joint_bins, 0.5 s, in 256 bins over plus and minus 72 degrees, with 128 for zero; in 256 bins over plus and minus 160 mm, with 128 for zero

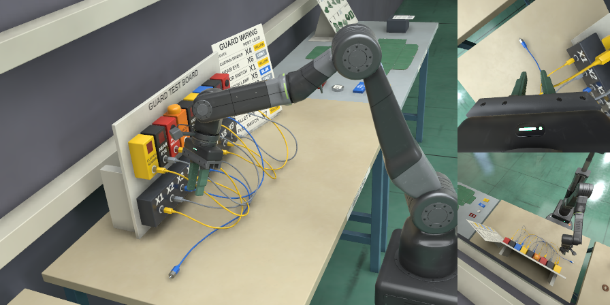R joints -18 32 69 16 64 -49, 620 175 189, 18 32 -93, 88 -47 1, 28. Torso joints 380. Base. Camera -36 1201 914, 42 -78 -46, -90 -42 -10

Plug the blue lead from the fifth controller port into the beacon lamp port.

118 149 114 135 129 98 66 128 128 128 128
